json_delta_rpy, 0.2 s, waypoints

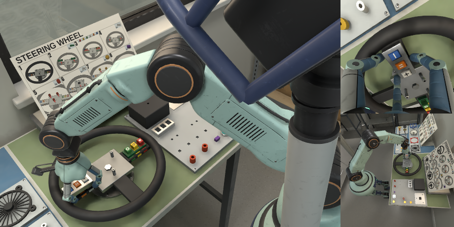R 489 298 57, 6 0 -100, 45 -89 3, 64, tips 0 -40 147, 35 20 147, -35 20 147. Base. Camera -84 494 823, 51 -53 -68, -75 -66 -5

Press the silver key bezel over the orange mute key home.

{"arm": {"position": {"x": 0.0, "y": 0.0, "z": 2.0}, "thumb": {"thumb_x": 0.0, "thumb_y": 0.0, "thumb_z": 0.1}, "index": {"index_x": -0.4, "index_y": -0.1, "index_z": -0.1}, "middle": {"middle_x": 0.3, "middle_y": -0.3, "middle_z": -0.7}}, "base": {"forward": 0.0, "left": -0.1, "turn_left": 0.0}}
